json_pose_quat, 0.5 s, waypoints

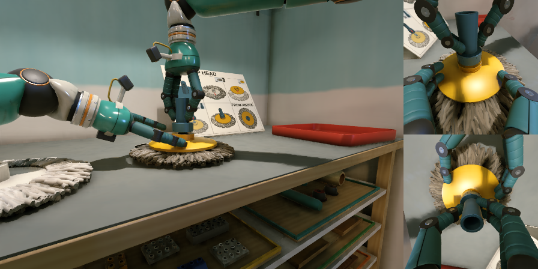R 558 -262 94, 0 1 -100, 97 24 0, 20, tips 0 -19 145, 12 17 146, -12 19 146. L 558 -224 47, 0 -93 -36, -100 3 -9, 100, tips 0 59 145, 12 -57 147, -12 -58 147. Base. Camera 165 -51 110, 82 -55 -14, -56 -83 0
{"right": {"position": [0.558, -0.262, 0.094], "rotation": [0.001, -0.617, -0.787, -0.003], "gripper": 0.020, "thumb": [0.000, -0.019, 0.145], "index": [0.012, 0.017, 0.146], "middle": [-0.012, 0.019, 0.146]}, "left": {"position": [0.558, -0.224, 0.047], "rotation": [0.382, 0.554, -0.609, 0.419], "gripper": 0.100, "thumb": [0.000, 0.059, 0.145], "index": [0.012, -0.057, 0.147], "middle": [-0.012, -0.058, 0.147]}, "base": [0.000, 0.000, 0.000]}

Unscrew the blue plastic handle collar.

{"right": {"position": [0.559, -0.263, 0.093], "rotation": [0.001, -0.615, -0.788, -0.003], "gripper": 0.029, "thumb": [0.000, -0.024, 0.145], "index": [0.012, 0.023, 0.147], "middle": [-0.012, 0.024, 0.147]}, "left": {"position": [0.559, -0.223, 0.036], "rotation": [0.374, 0.555, -0.615, 0.416], "thumb": [0.000, 0.060, 0.147], "middle": [-0.012, -0.057, 0.147]}}
